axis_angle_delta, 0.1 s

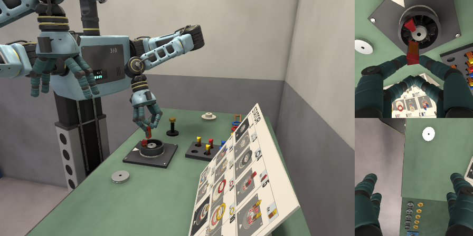R 341 -304 321, 0 0 -100, 88 47 0, 112, tips 19 -66 131, 19 66 131, -19 66 131, -19 -66 131. L 347 -10 129, 39 -10 -91, 25 97 0, 13, tips 19 13 130, 19 -16 131, -19 -5 127, -19 6 127. Base. Camera 867 -594 451, -53 77 -35, 82 57 0

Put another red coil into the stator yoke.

right position: 0.0 0.0 0.0; rotation: -0.93 -0.38 -0.02 0.1; thumb: 0.0 0.0 0.0; index: 0.0 0.0 0.0; middle: 0.0 0.0 0.0; ring: 0.0 0.0 0.0
left position: -1.7 -1.5 -0.7; rotation: 0.00 0.00 -1.00 22.0; gripper: 0.0; thumb: 0.0 -1.6 -0.7; index: 0.0 2.5 -1.2; middle: 0.0 1.1 -0.6; ring: 0.0 -1.2 -0.7
base: 0.0 0.0 0.0
